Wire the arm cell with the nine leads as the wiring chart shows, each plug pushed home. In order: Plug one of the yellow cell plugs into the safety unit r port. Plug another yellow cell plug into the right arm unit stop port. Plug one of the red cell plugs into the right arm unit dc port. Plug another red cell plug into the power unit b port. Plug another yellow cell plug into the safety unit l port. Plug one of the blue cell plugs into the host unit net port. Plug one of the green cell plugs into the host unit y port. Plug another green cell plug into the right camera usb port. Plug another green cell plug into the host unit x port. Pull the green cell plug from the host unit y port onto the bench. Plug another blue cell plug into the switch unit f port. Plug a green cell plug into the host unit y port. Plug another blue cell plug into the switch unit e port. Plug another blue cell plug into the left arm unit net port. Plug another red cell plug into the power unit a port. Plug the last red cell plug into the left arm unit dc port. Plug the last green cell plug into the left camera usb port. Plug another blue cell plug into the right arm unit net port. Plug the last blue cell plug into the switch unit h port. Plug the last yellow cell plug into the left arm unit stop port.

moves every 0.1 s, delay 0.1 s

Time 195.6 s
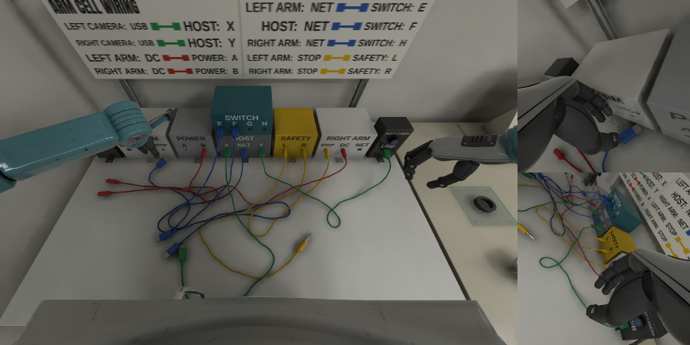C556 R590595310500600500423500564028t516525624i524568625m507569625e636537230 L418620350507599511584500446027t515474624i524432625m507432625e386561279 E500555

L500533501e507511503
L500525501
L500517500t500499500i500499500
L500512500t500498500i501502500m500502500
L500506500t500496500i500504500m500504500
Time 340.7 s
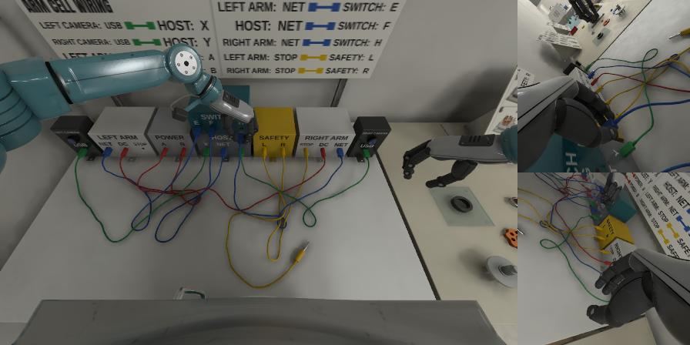C556 R590595310500600500424500565028t515525624i524568625m506569625e636534231 L488602348500600505400500500010t515466625i523441626m507440625e412542301 E500555

hold
hold
hold
L500501504
L500502508499499500500
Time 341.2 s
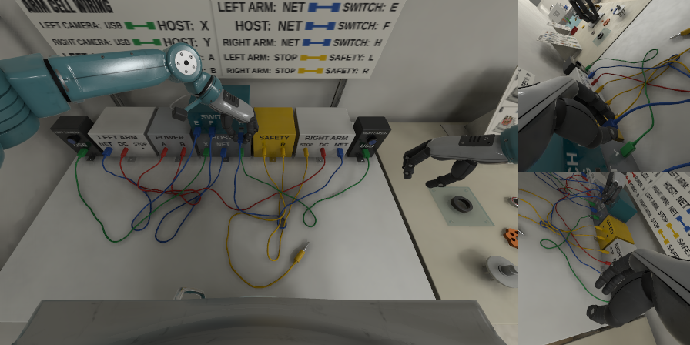C556 R590595310500600500424500565028t515525624i524568625m506569625e636534231 L488602348500600505400500500010t515466625i523441626m507440625e412541302 E500555

L500501509
L500500508
L500500507
L500500506
hold
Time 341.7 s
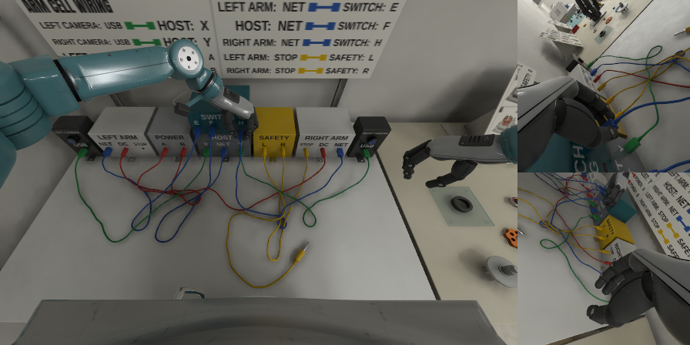C556 R590595310500600500424500565028t515525624i524568625m506569625e636534231 L488602352500600504400500500010t515466625i523441626m507440625e415542303 E500555

Lt503473490
hold
hold
L498500504t504466484i497518492m499515492
L498500507t504465483i497519492
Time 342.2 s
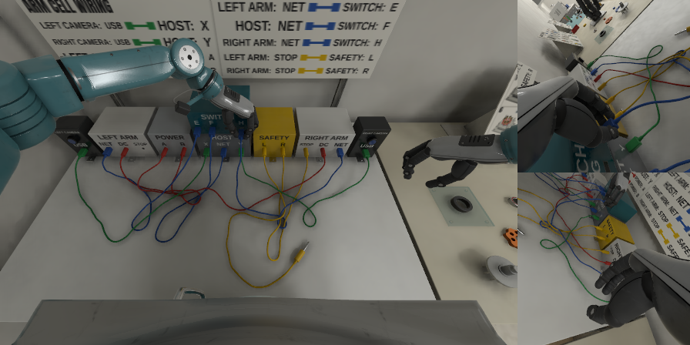C556 R590595310500600500424500565028t515525624i524568625m506569625e636534231 L488602352500600503400500500010t516466625i523441626m507440625e416543303 E500555

L498500509m498516492
L498500509500501500500t504465483
L498500510
L498500512501500500500
hold
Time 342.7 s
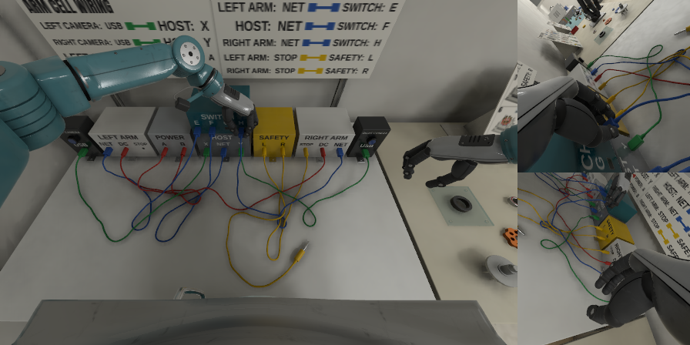C555 R590595310500600500424500565028t515525624i524568625m506569625e636534232 L488602355500600503400500501010t517465625i524440626m506440625e418544304 E500555

hold
L497500507t501465483i495521491
hold
L498500506
L499501501
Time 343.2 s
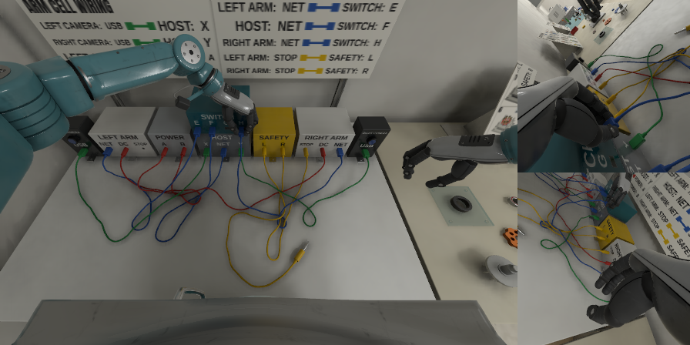C555 R590595310500600500424500565028t515525624i524568625m506569625e636534232 L488602355500600502400500502010t517465625i520440626m505440625e419544304 E500555

L500502496
L500502496
L500501498500500500500t501473489i501517494m500512494
Lt501491497i501505498m501504498
L501499499t501500500i500499500m500499500
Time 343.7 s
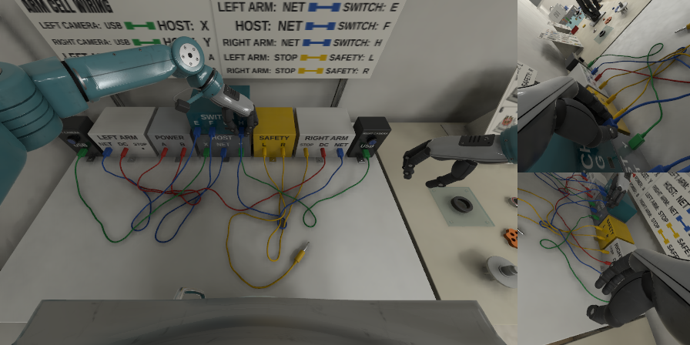C556 R590595310500600500424500565028t515525624i524568625m506569625e636534231 L488603354500600504400500501010t515465625i519440626m505440625e417544303 E500555

L501491496t501501500m500499500
L503482489t501501500i499498500m500498500e492485498
L508480476500502500500t501501500i499498500m500498500e489482497
L514486464500505500500t500506500i500494500m500494500e488486496
L520498456500508500500t500508500i503493500m500493500e492493497
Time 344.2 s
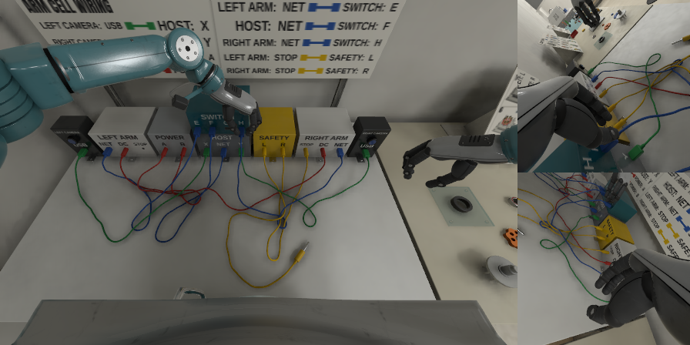C556 R590595310500600500424500565028t515525624i524568625m506569625e636534231 L490596347500600504400500503015t516468625i518437626m505437625e414539303 E500555

L524509452500511500500m501495500e498499499
L526514450500514500500t499503499i503498499e506503502
L526516449500515500500i503500499e511506504
L526517450500516500500i502500500e514508505
L525518450500517499500e518509506
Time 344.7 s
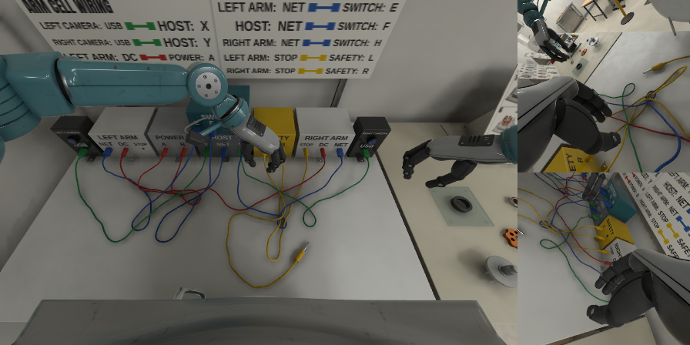C556 R590595310500600500424500565028t515525624i524568625m506569625e636534231 L503602321501600505404499526028t515474624i523432625m506432625e415538303 E500555

L526518451500517499500
L526517451500516500500
L526518451500515500500
L525520452500514500500e531511504
L522520457500512500500e530510503
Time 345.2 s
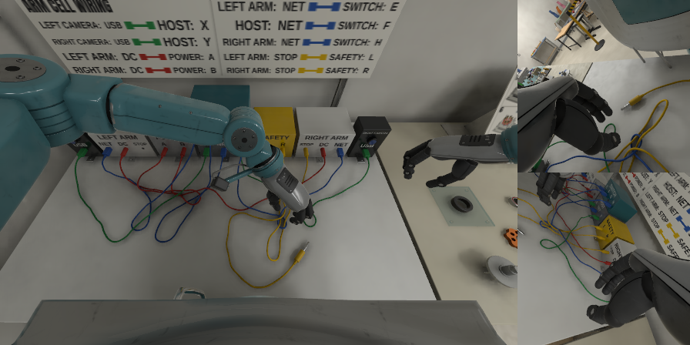C556 R590595310500600500424500565028t515525624i524568625m506569625e636534231 L517611294502600505416499554028t515474624i523431626m506432625e427543306 E500555

L518519463500510500500e527510501
L514516471499507499500e521509500
L510513479499504499500
L505508489
hold
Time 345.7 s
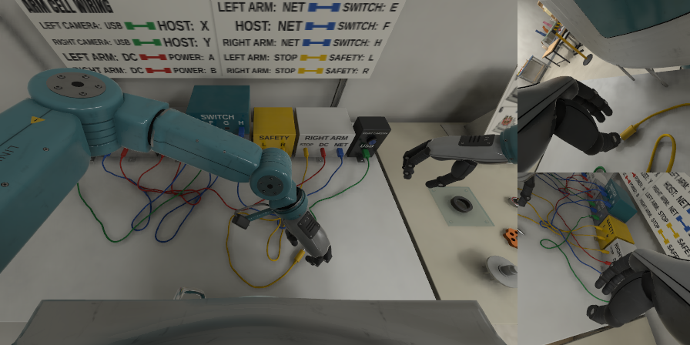C556 R590595310500600500424500565028t515525624i524568625m506569625e636534231 L525620278504600504424500565028t515474624i523431626m506432625e440548306 E500555

hold
hold
L501514501498501502500t500499500i500502500
L502528501496502504500t501493499i500504499m500503499
L501530501t500499500i500502500m500501500
L501524501t501493499i500504499m500504499
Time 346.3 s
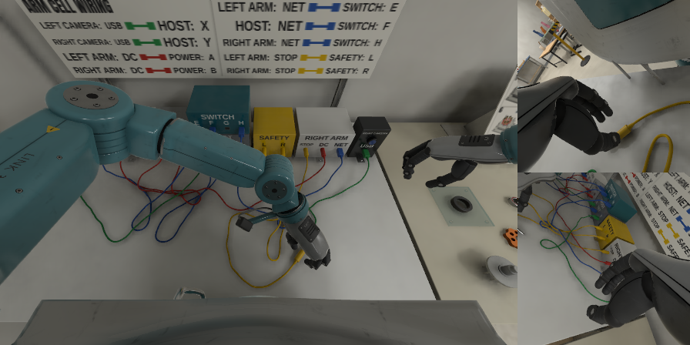C556 R590595310500600500424500565028t515525624i524568625m506569625e636534231 L526626278501600501425500566025t515473624i523433625m506432625e443553305 E500555

L500519500t500502501i500499501m500500501
L499514499t500500501i500502500m500501501
L500507500t499498501i500504501m500504501
Li500505500
Lt499495500i500506500m500506500
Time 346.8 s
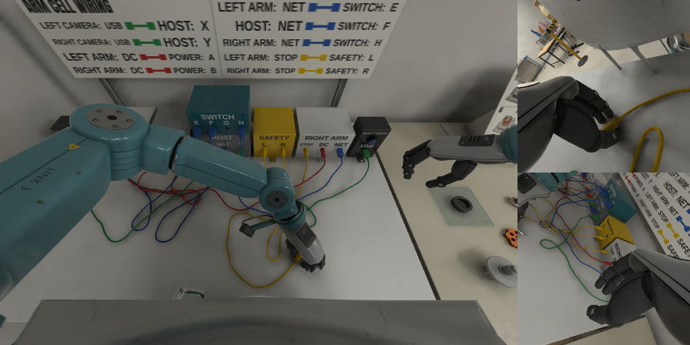C556 R590595310500600500424500565028t515525624i524568625m506569625e636534232 L526635278500600500425500566019t516470625i524437626m506436626e444560304 E500555

L499503501t500494500i500507500m500506500
Li500507500m500506500
Lt500499499i500503499m500506499
Lt500491497i499505498m500504498
Lt501482494i498508497m500506496
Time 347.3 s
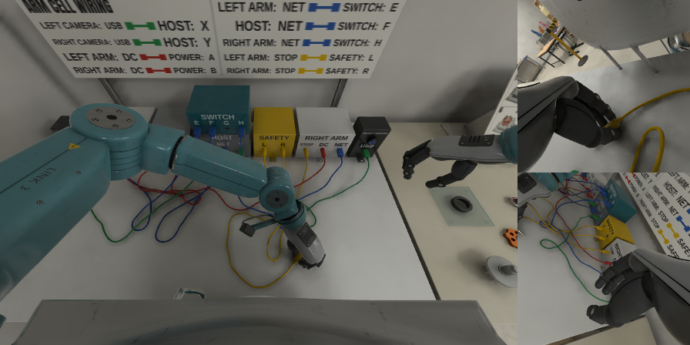C556 R590595310500600500424500565028t515525624i524568625m506569625e636534232 L526634278500600500425500566010t515468625i524443626m506443626e444560304 E500555

Lt502475491i498511496m499509495
hold
L500501500i498512495m499510495
L499494500
L499484500e499486504
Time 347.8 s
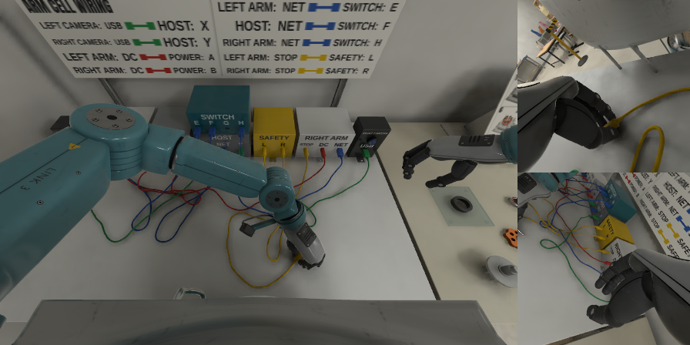C556 R590595310500600500424500565028t515525624i524568625m506569625e636534231 L526635278500600500425500566008t515466624i524443626m506443625e444560304 E500555

L498471501500498500500
L494464502500497500500
L484463505500495500500
L473466509500494500500
L463476513500494500500e458479498
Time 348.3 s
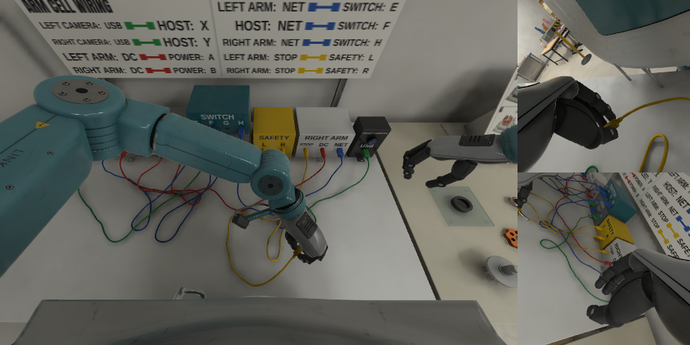C556 R590595310500600500424500565028t515525624i524568625m506569625e636534231 L521618279500600501421500561008t515466624i524444625m506443625e434546306 E500555

L457486514500493500500e453483494
L454494515499492501500e450491489
L454498516499492501500e451495485
L454500516500492500500e452496481
L453500515500492500500e453497477
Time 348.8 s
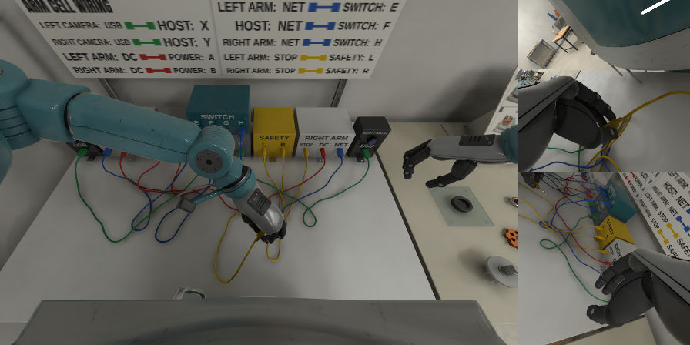C556 R590595310500600500424500565028t515525624i524568625m506569625e636534231 L500612287500600500414500551008t515466624i524444625m506443625e413541302 E500555

L454500515500491501500
L454500516500491501500t504476491
L454501516500491500500
L454500516500491500500
L454500516501490501500e470496468
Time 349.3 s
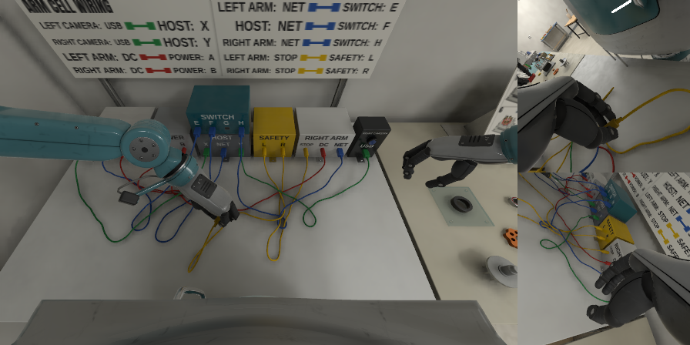C556 R590595310500600500424500565028t515525624i524568625m506569625e636534231 L475613295501600501407500536008t515466624i524444625m506443625e389541287 E500555

L454500516501490501500e474497468
L454500516500491501500e476497468
L454500516500491500500
L454500516500492500500
L455500517500492501500
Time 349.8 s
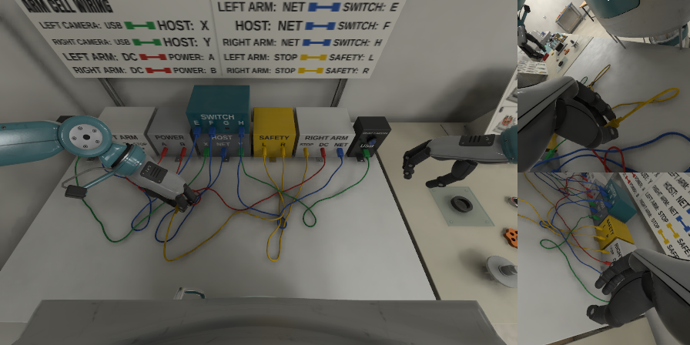C556 R590595310500600500424500565028t515525624i524568625m506569625e636534231 L448612305501600502402500518008t515466625i524444625m506443625e373540266 E500555

L456500520500492501500
L459500525500493501500
L465502532500493500500
L473504538500494500500e507499515
L483505539501495501500
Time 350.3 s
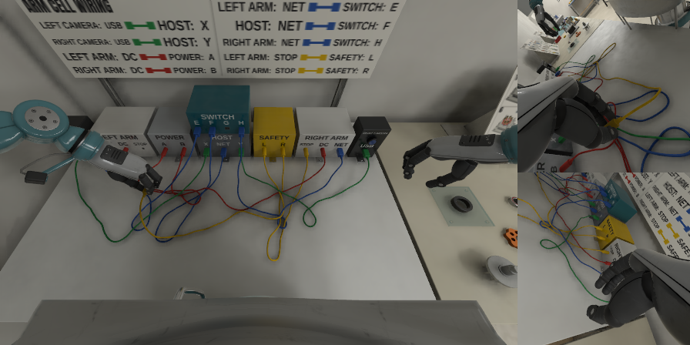C556 R590595310500600500424500565028t515525624i524568625m506569625e636534231 L427613318501600501400501504008t515466625i524444625m506443625e372541264 E500555

L492504537501496501500
L498504529
L500503521
L500502511
L500500504
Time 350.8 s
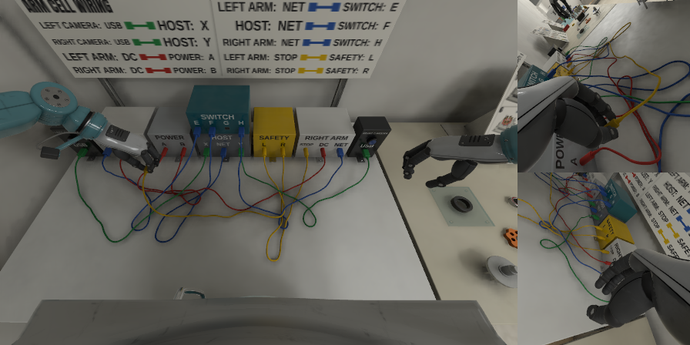C556 R590595310500600500424500565028t515525624i524568625m506569625e636534231 L423615334500600502400500500008t515466625i524444625m506443625e378543274 E500555

hold
L500500500
hold
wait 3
L499500500
hold
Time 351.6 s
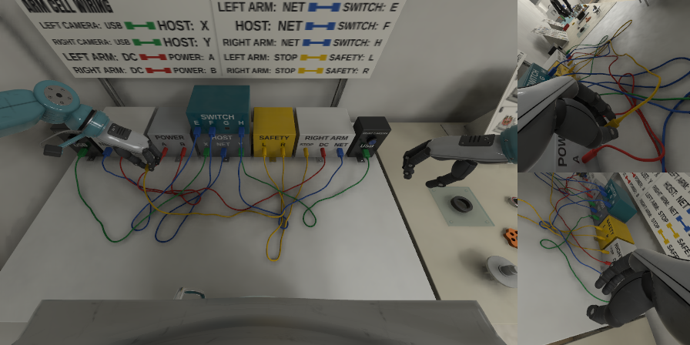C556 R590595310500600500424500565028t515525624i524568625m506569625e636534231 L423615334500600502400500500008t515466625i524444625m506443625e378543274 E500555

hold
hold
B500505500
B500517501
L499501500 B501531501
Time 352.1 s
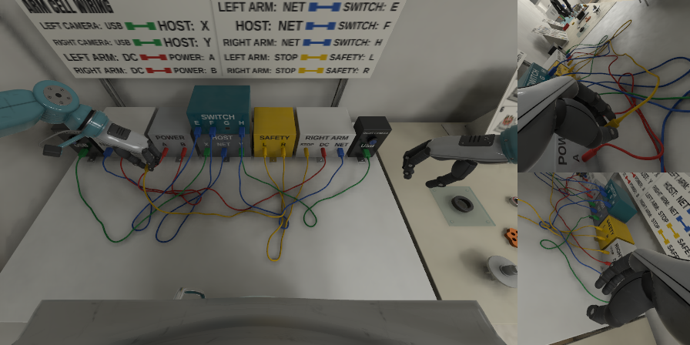C556 R590595310500600500424500565028t515525624i524568625m506569625e636534231 L423615334499600502400499500008t515466625i524444625m506443625e377543274 E500555

B501539501
B501535501
Li497512495m500509496 B501521501
hold
hold
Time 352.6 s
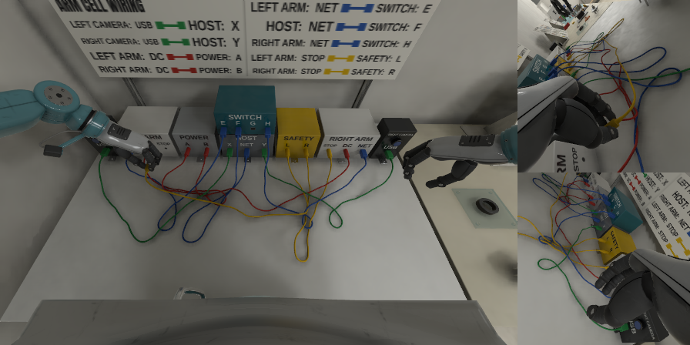C556 R590595310500600500424500565028t515525624i524568625m506569625e636534231 L423615334500600502400500500008t516466624i524443626m506443625e378543274 E500555

hold
hold
hold
hold
hold
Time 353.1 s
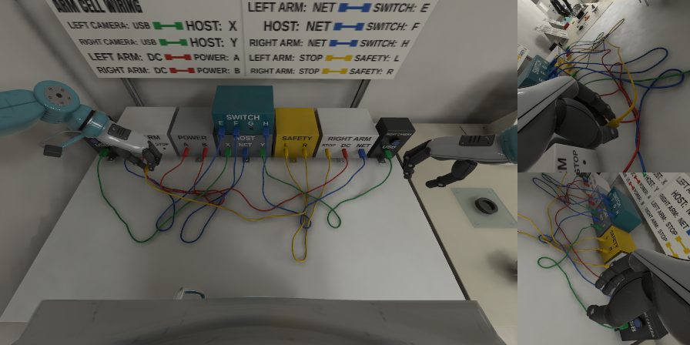C556 R590595310500600500424500565028t515525624i524568625m506569625e636534231 L423615334500600502400500500008t516466624i524443626m506443625e378543274 E500555

L501504507
L501509515
L503515521
L503519522
L502519517
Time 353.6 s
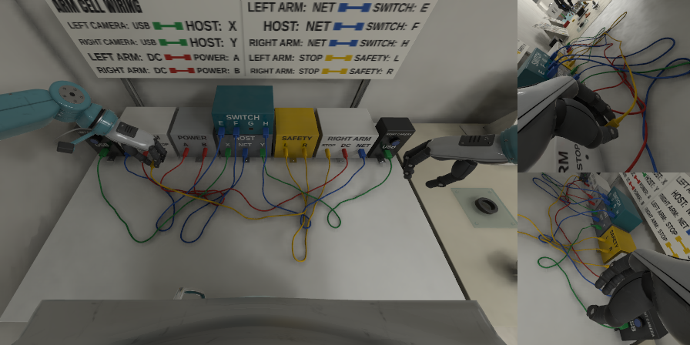C556 R590595310500600500424500565028t515525624i524568625m506569625e636534231 L424620341500600502400500500008t516466624i524443626m506443625e381545279 E500555

L500516511
L500509506
hold
hold
hold
hold
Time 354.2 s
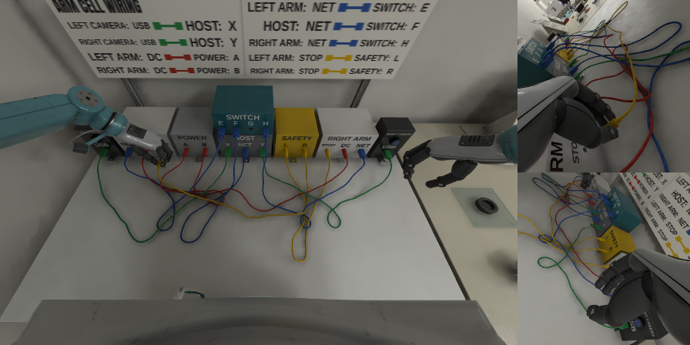C556 R590595310500600500424500565028t515525624i524568625m506569625e636534231 L424625345500600502400500500008t516466624i524443626m506443625e387550284 E500555

hold
hold
L500499501
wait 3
L500500503499501500500
L499500506498501500500
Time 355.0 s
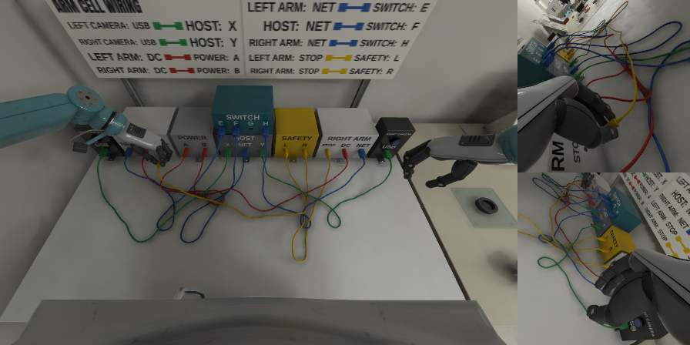C556 R590595310500600500424500565028t515525624i524568625m506569625e636534231 L424625345500600502400500500008t516466624i524443626m506443625e388550285 E500555

L499501507
L500500507
L500500506
L500500506
L500500504
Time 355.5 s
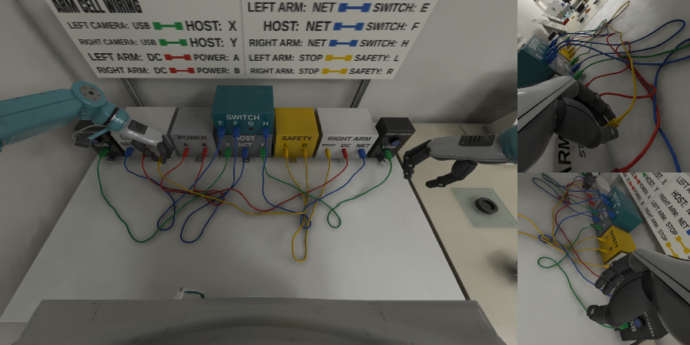C556 R590595310500600500424500565028t515525624i524568625m506569625e636534231 L424625349500600500400500501008t516466625i524443626m506443625e391551287 E500555

hold
hold
L500500503t503473488i497514494m499510495
L500500506t502478491i498512495m499508496
L500500505t501492498i499504499m500503499
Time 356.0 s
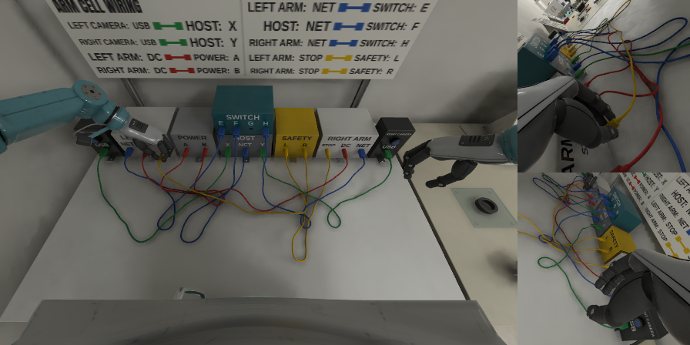C556 R590595310500600500424500565028t515525624i524568625m506569625e636534231 L424625350500600500400500501007t516465624i524443626m506443625e393552289 E500555

Lt500501500i499500500m501500500
Lt499502500i499499500m500499500
Lt499502500i500498500m500498500
L500500501t499502500i500498500m500497500
Lt500505500i500494500m500494500
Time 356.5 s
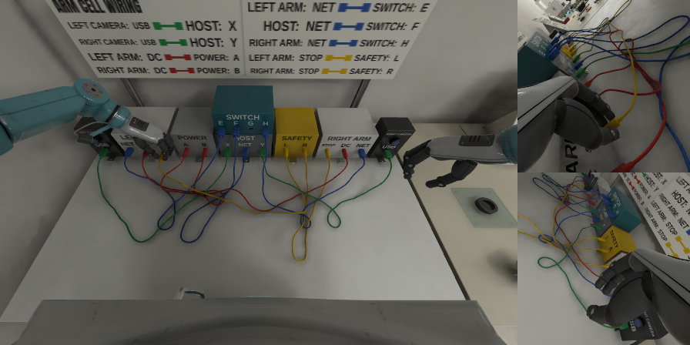C556 R590595310500600500424500565028t515525624i524568625m506569625e636534231 L424625351500600501400500501012t516468625i524441626m506441625e394552289 E500555

Lt499505500i500494500m500494500
Lt499503500
hold
hold
hold
hold
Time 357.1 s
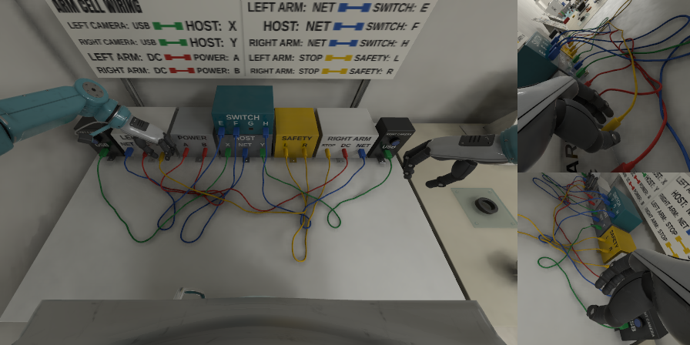C556 R590595310500600500424500565028t515525624i524568625m506569625e636534231 L424625351500600501400500501023t515473625i524434626m507434626e394552289 E500555

L499503498503501500500
L498504496505501499500t500495500i500505500m500503500
L498503497t500493500i500507500m500506500
Lt500493500i500507500
Lt500494500i500508500m500506500
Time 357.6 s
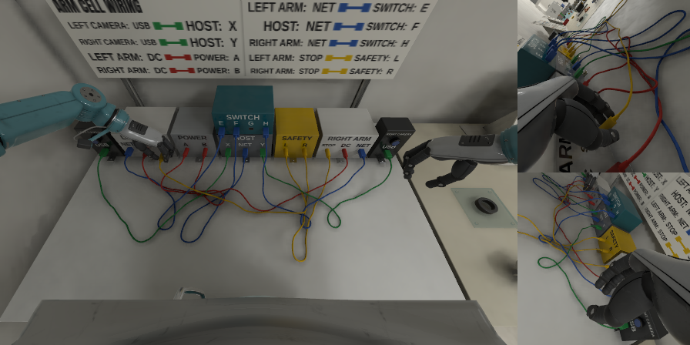C556 R590595310500600500424500565028t515525624i524568625m506569625e636534231 L424626351501600505400501501013t515467625i524440626m507439626e391552287 E500555

Lt500494500i500503499m500506500
Lt500499500m500503500
Lt501487495i498508497m499505497
Lt502476490i497514495m499510494
Lt504468485i496517493m499514492
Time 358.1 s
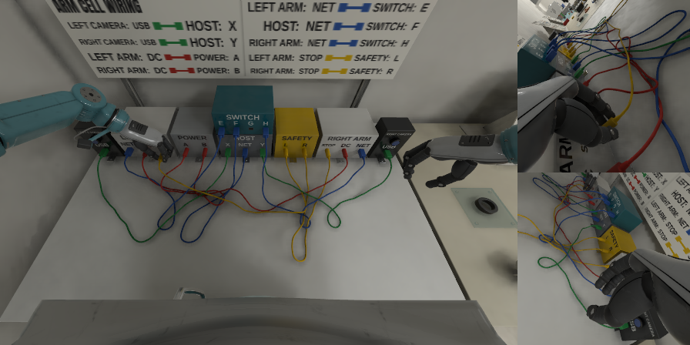C556 R590595310500600500424500565028t515525624i524568625m506569625e636534231 L424626350501600505400501501008t515465625i524442626m506442625e391552287 E500555

L500499501t504470486
L500499502i497517493
Lt503471487
hold
hold
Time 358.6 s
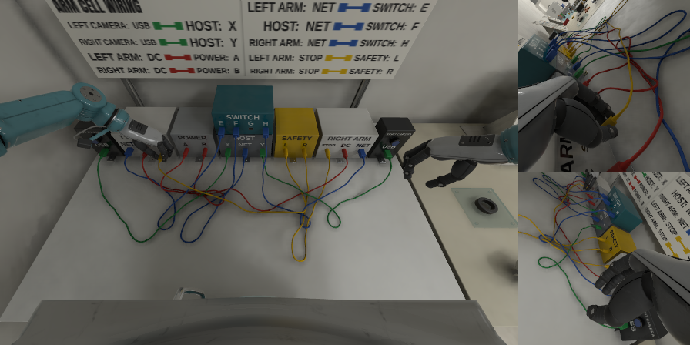C556 R590595310500600500424500565028t515525624i524568625m506569625e636534231 L423626351501600505400501501007t516464624i524443626m507442625e391552288 E500555

L501500506t503469485i496517493m498515492
L501500510t503467484i495518493
L500499512501501500500m498516492
L500499513i496519492
L501498515501501500500
